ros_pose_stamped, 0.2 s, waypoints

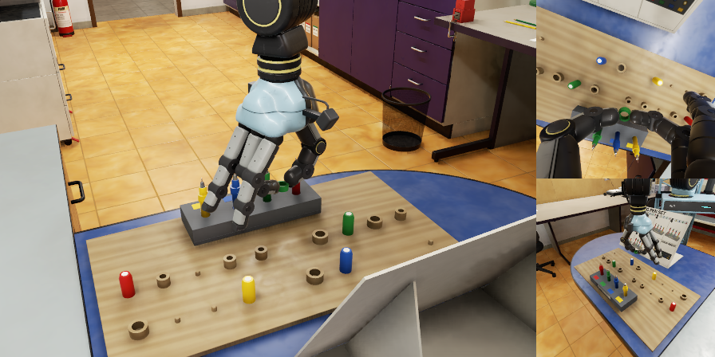R 590 -230 159, 0 1 -100, 36 93 1, 15, tips 0 -22 158, 30 101 173, 0 16 160, -30 110 169. Camera 254 378 566, 44 -75 -49, -87 -49 -3
pose: {position: {x: 0.5899, y: -0.2298, z: 0.1590}, orientation: {x: -0.184, y: -0.983, z: -0.007, w: 0.001}}
gripper: {position: 0.0147}
thumb: {thumb_x: 0.0000, thumb_y: -0.0217, thumb_z: 0.1579}
index: {index_x: 0.0303, index_y: 0.1008, index_z: 0.1731}
middle: {middle_x: 0.0000, middle_y: 0.0163, middle_z: 0.1596}
ring: {ring_x: -0.0303, ring_y: 0.1098, ring_z: 0.1691}

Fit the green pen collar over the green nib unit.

pose: {position: {x: 0.6001, y: -0.2433, z: 0.1598}, orientation: {x: -0.273, y: -0.962, z: -0.003, w: 0.000}}
gripper: {position: 0.0004}
thumb: {thumb_x: 0.0000, thumb_y: -0.0186, thumb_z: 0.1566}
index: {index_x: 0.0303, index_y: 0.1005, index_z: 0.1732}
middle: {middle_x: 0.0000, middle_y: 0.0122, middle_z: 0.1578}
ring: {ring_x: -0.0303, ring_y: 0.1116, ring_z: 0.1677}
